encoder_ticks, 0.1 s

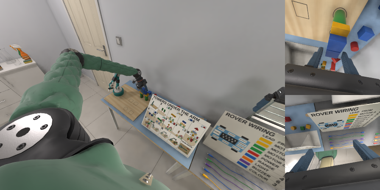R joints 73 61 -62 122 90 -106 60, 643 -301 1157, 0 0 -100, 0 -100 0, 110. L joints 87 61 -117 88 125 -54 92, 762 427 839, -5 -50 -86, 99 -10 0, 52. Torso joints 751. Base. Head 33 44. Camera 132 46 1513, 60 39 -70, 55 -84 0
2884,2737,1346,3438,3072,844,2726,110,3040,2741,721,3050,3465,1436,3098,52,751,0,0,2048,2425,2548

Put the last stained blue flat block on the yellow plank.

2884,2737,1346,3438,3072,844,2726,110,3042,2742,721,3052,3465,1434,3099,52,751,0,0,2048,2424,2548
